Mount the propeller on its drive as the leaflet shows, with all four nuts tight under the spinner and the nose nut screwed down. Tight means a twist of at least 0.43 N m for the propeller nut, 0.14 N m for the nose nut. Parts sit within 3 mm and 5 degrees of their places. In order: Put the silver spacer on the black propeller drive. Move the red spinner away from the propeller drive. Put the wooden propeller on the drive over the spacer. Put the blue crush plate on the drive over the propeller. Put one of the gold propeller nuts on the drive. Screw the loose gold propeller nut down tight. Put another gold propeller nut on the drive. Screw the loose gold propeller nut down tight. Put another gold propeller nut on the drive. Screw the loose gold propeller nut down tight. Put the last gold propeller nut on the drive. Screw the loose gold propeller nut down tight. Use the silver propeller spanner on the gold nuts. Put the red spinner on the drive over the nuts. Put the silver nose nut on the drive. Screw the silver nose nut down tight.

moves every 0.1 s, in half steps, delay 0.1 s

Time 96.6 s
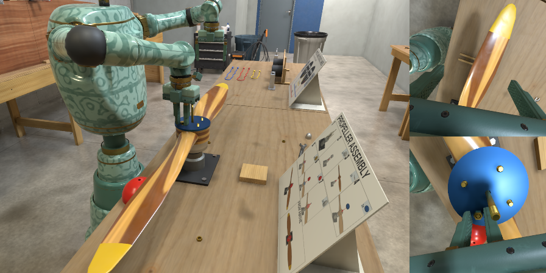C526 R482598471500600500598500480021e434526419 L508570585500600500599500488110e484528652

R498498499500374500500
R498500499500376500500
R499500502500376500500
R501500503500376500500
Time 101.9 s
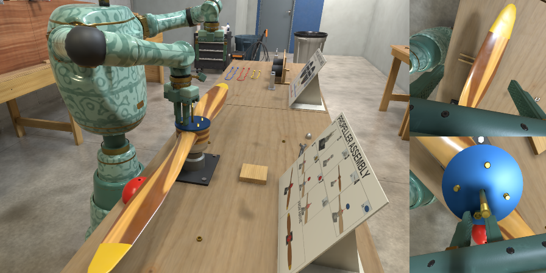C526 R482598471500600500591500459021e434527419 L508570585500600500599500488110e484528652

R499500502500374500500
R500498500500376500500
R500500500500376500500
R500500500500376500500e502476505
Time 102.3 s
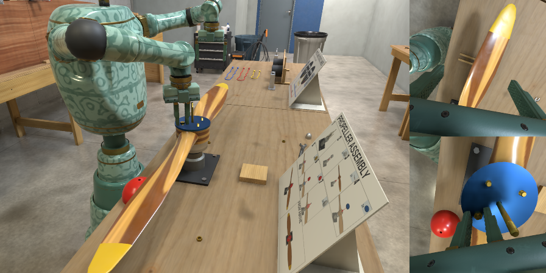C526 R482598471500600500594500535021e435524419 L508570585500600500599500488110e484528652

R498498499500374500500
R497498501500376500500
R499498502500376500500
R500500500500382500500
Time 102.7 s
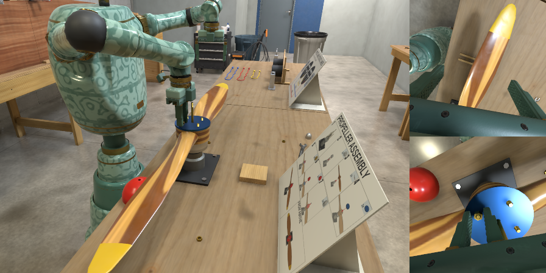C526 R482599471500600500531500595021e435520420 L508570585500600500599500488110e484528652

R500498500500422500500
hold
hold
hold
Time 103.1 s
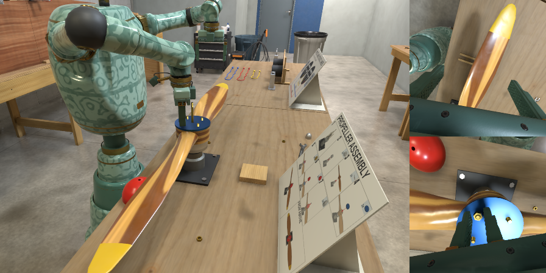C526 R482598471500600500486500599021e435519421 L508570585500600500599500488110e484528652

R500500500500550500486
R500500500500600500500
R500500500500622500500
R500500500500624500500
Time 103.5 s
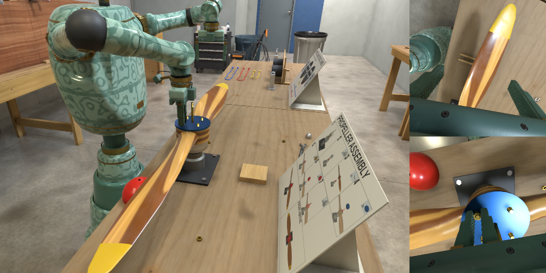C526 R482598471500600500531500595012e435520421 L508570585500600500599500488110e484528652

R498500499500626500500
R498500499500626500500
R498500499500624500500
R498500499500626500500e498512496
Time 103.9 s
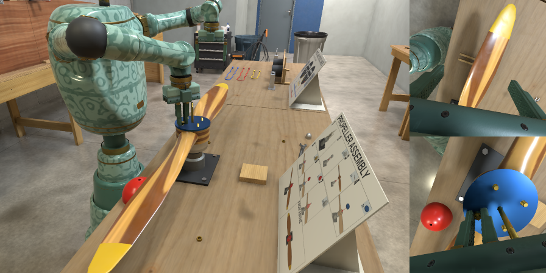C526 R482598471500600500593500536012e435524420 L508570585500600500599500488110e483528652

R499500497500626500500
R499500497500626500500
R498500499500624500500
R498500499500624500500
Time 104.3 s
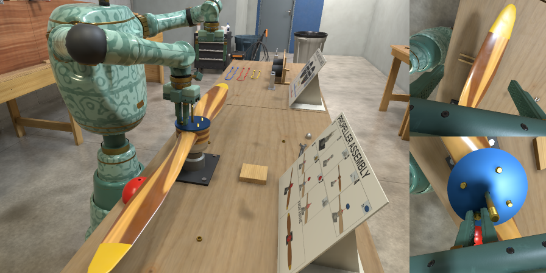C526 R482599471500600500586500448012e434527419 L508570585500600500599500488110e483528652

R498500499500624500500
R498498499500626500500
R498500499500626500500
R498500499500624500500e496514495
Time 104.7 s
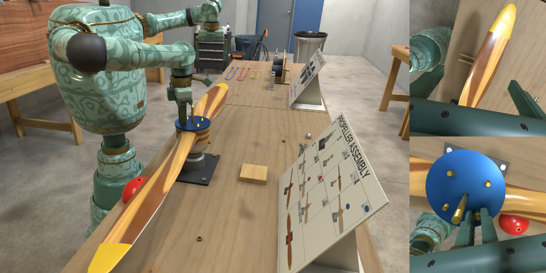C526 R482599471500600500502500400012e434532418 L508570585500600500599500488110e483528652

R498500499500624500500
R498500499500624500500
R498500499500624500500
R498500499500624500500
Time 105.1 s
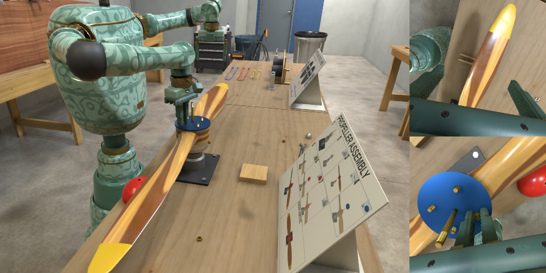C526 R482599471500600500431500428012e433535418 L508570585500600500599500488110e484528652

R498500499500626500500
R499500502500626500500
R499500502500624500500
R499500502500608500514
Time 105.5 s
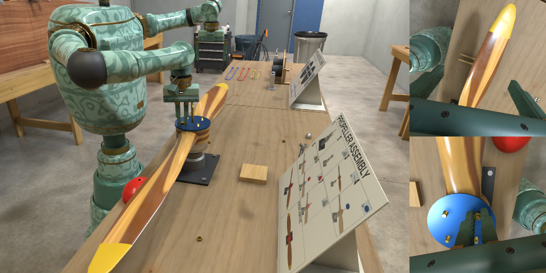C526 R482599471500600500400500509012e433540417 L508570585500600500599500488110e484528652

R499500502500524500509
R499500502500434500500e499480497
R498500499500384500500
R498498499500376500500
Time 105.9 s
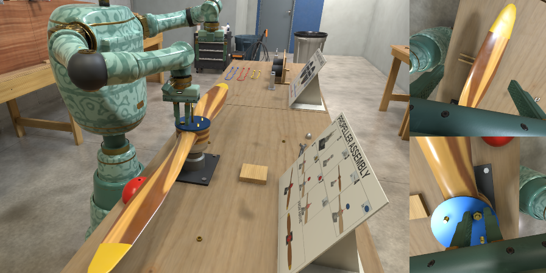C526 R482599471500600500400500497021e433539417 L508570585500600500599500488110e484528652

R500498500500376500500
R499498502500374500500
R499498502500374500500
R499498502500376500500
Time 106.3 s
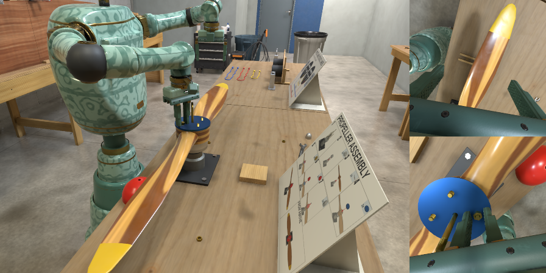C526 R482599471500600500432500427021e433536418 L508570585500600500599500488110e484528652

R500498500500376500500
R500498500500376500500
R498498499500374500500
R498498499500376500500e501472503
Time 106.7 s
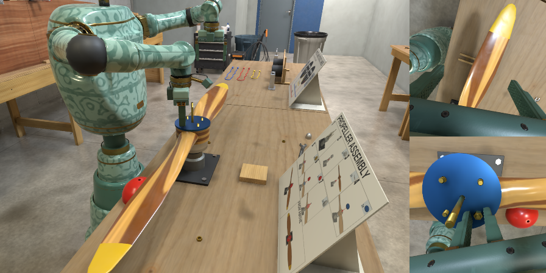C526 R482599471500600500514500401021e434532418 L508570585500600500599500488110e484528652

R498498499500376500500
R500498500500376500500
R498498499500376500500
R500498500500376500500
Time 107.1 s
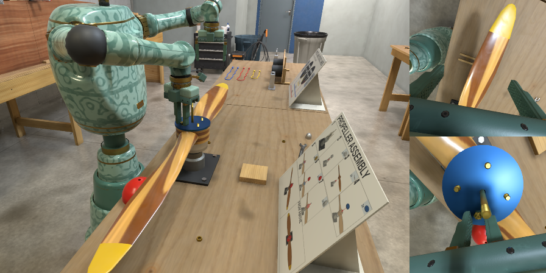C526 R482598471500600500586500449021e434527419 L508570585500600500599500488110e484528652

R498498499500376500500
R500498500500374500500
R500500500500374500500
R500500500500374500500
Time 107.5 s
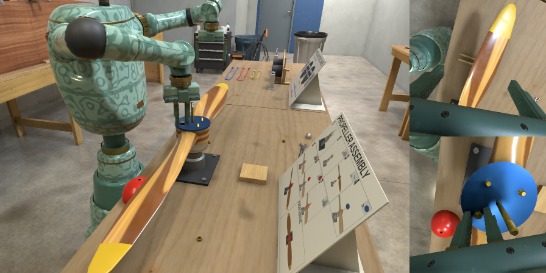C526 R482598471500600500594500535021e434524419 L508570585500600500599500488110e484528652

R500500500500374500500
R500498500500376500500
R500500500500376500500
R499498502500384500500
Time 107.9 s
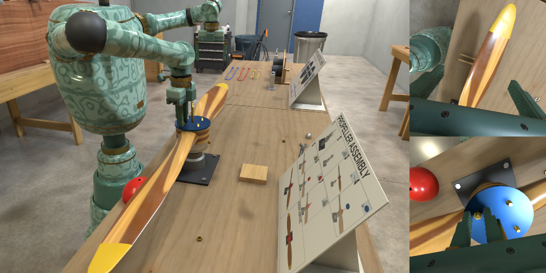C526 R482598471501600500531500595021e435521420 L508570585500600500599500488110e483528652

R499500502499424502500
hold
R498500499500496500500
hold
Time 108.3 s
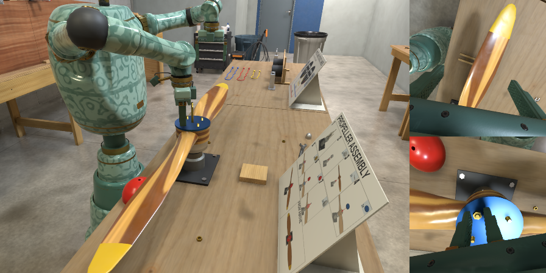C526 R482598471500600500486500599021e435519421 L508570585500600500599500488110e483528652

hold
R500498500500490500500
R500498500500480500486e501492503
R498500499500484500500
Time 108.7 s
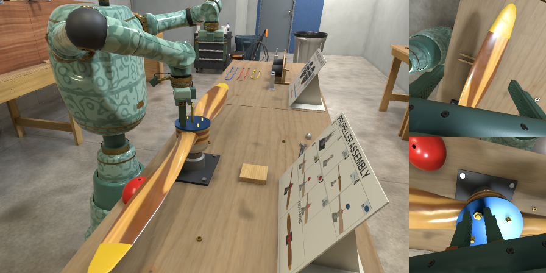C526 R482598471500600500479500598012e435518421 L508570585500600500599500488110e483528652

R498500499
hold
R498500499500508500500
R498500499500548500500
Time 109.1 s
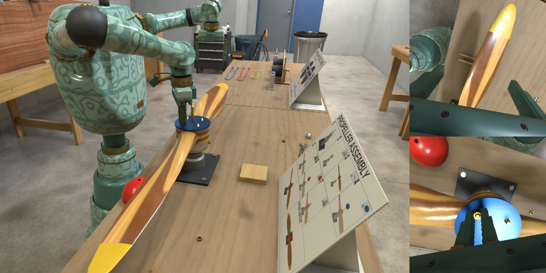C526 R482598471500600500477500597012e435518421 L508570585500600500599500488110e483528652

R498500499500590500500
R498500499500612500500
R498500499500618500500
R498500499500618500500
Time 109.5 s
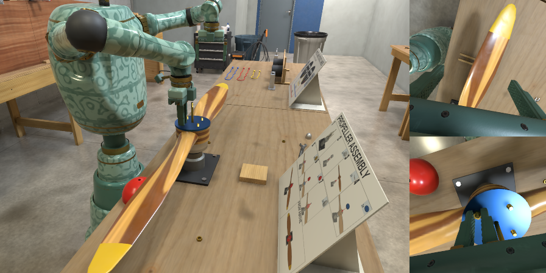C526 R482598471500600500539500592012e435520421 L508570585500600500599500488110e483528652

R498500499500618500500
R498500499500616500500
R498500499500618500500e498512496
R498500499500618500500
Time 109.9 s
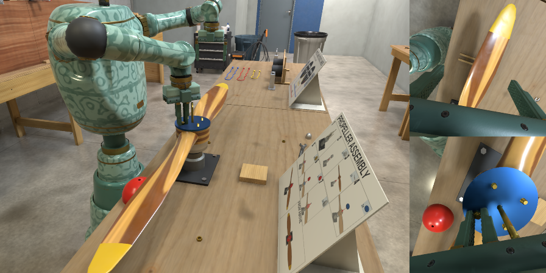C526 R482598471500600500595500532012e435524420 L508570585500600500599500488110e483528652

R498500499500618500500
R498500499500618500500
R498500499500618500500
R498500499500618500500
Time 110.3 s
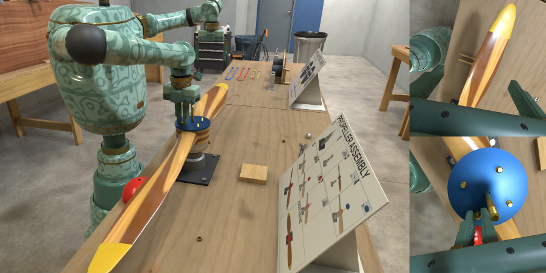C526 R482598471500600500587500450012e434527419 L508570585500600500599500488110e484528652

R498500499500618500500
R498500499500616500500e500512500
R498500499500616500500
R500500500500618500500
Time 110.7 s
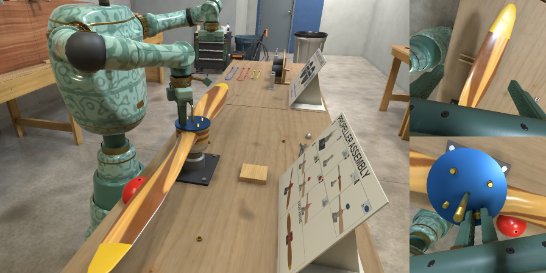C526 R482599471500600500520500402012e434530418 L508570585500600500599500488110e483528652

R500500500500616500500
R500500500500618500500
R498500499500618500500
R498500499500618500500
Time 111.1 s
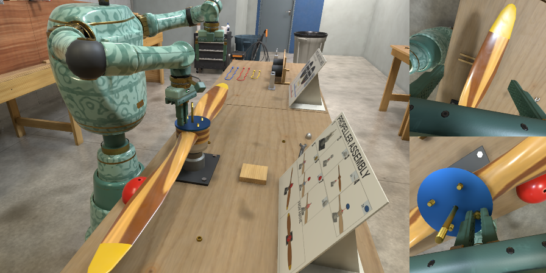C526 R482599471500600500440500420012e433534418 L508570585500600500599500488110e483528652

R499500497500616500500
R499500497500618500500
R499500497500612500500e500514500
R499500497500572500500
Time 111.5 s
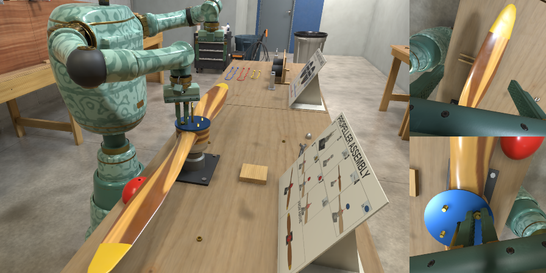C526 R482599471500600500400500491012e433539417 L508570585500600500599500488110e483528652

R499500497500528500500
hold
hold
R498500499499502502514
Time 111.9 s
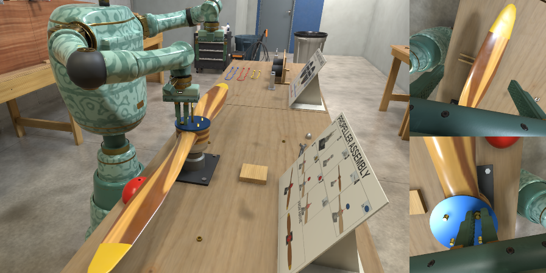C526 R482599471501600500401500512012e433540417 L508570585500600500599500488110e484528652

R498498499499502502509
hold
hold
R499498502
